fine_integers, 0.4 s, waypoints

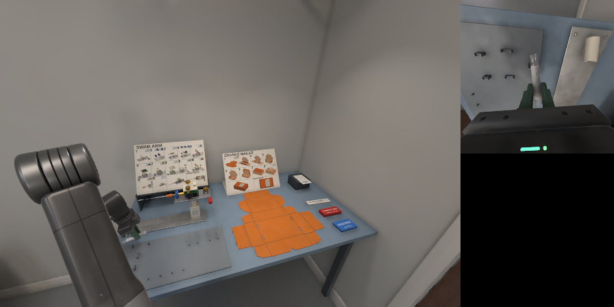R 580 -39 62, 0 -19 -98, 97 -26 5, 15. Camera -96 -58 707, 71 -58 -40, -63 -78 0
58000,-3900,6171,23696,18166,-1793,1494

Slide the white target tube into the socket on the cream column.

69196,-9719,7225,18406,18943,-3709,0
